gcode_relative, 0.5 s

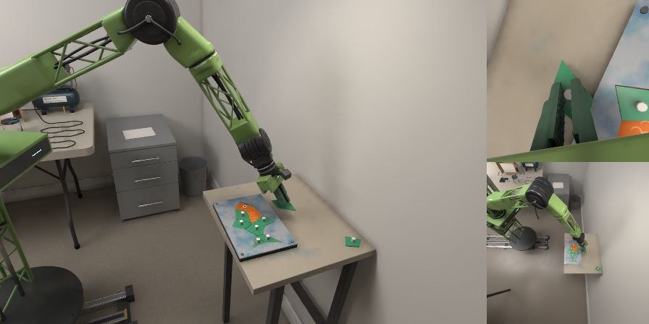R 1077 66 56, 52 -14 -84, -48 -87 -15, 10. Base. Camera 932 -793 695, -1 87 -49, 100 5 6

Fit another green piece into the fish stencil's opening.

G91 G1 X-31.2 Y-7.3 Z0.0 A-3.1 B0.6 C-19.1 S0.0
